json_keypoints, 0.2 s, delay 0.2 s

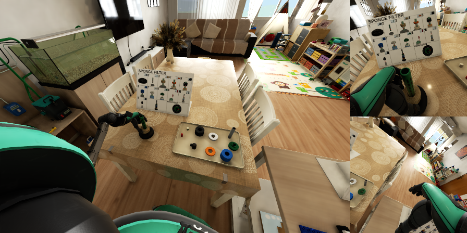R 444 -352 476, 0 0 -100, 100 0 0, 96, tips 15 -12 123, 21 106 124, 4 106 125, -13 107 122, -28 104 102. L 450 400 76, 17 -41 -89, -95 -30 -4, 49, tips 15 -3 124, 15 -90 125, 6 -44 74, -10 -40 65, -22 -39 58. Base. Head 23 42. Camera 102 33 614, 64 29 -71, 39 -92 -2
{"right": {"points": [444.1, -351.5, 595.9, 386.3, -351.8, 475.7, 502.3, -351.7, 476.0], "thumb": [14.9, -12.0, 123.1], "index": [21.1, 105.6, 124.2], "middle": [4.0, 106.2, 125.3], "ring": [-12.5, 106.7, 121.6], "little": [-28.2, 104.4, 102.2]}, "left": {"points": [429.6, 449.9, 183.7, 417.0, 389.9, 75.0, 482.6, 410.5, 77.8], "thumb": [14.6, -3.2, 124.3], "index": [14.9, -90.3, 125.3], "middle": [6.0, -43.8, 73.9], "ring": [-10.1, -40.3, 65.2], "little": [-21.8, -39.4, 57.8]}, "base": [0.0, 0.0, 0.000], "head": [0.401, 0.733]}

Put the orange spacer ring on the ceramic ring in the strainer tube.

{"right": {"points": [444.2, -351.7, 595.5, 386.5, -352.0, 475.4, 502.5, -351.8, 475.6]}, "left": {"points": [426.8, 449.6, 276.1, 414.0, 389.5, 167.4, 479.6, 410.0, 170.1], "thumb": [14.7, -3.6, 124.3], "index": [15.0, -89.7, 125.3], "middle": [6.0, -43.9, 74.1], "ring": [-10.1, -40.3, 65.7], "little": [-20.8, -39.4, 59.6]}, "head": [0.400, 0.733]}
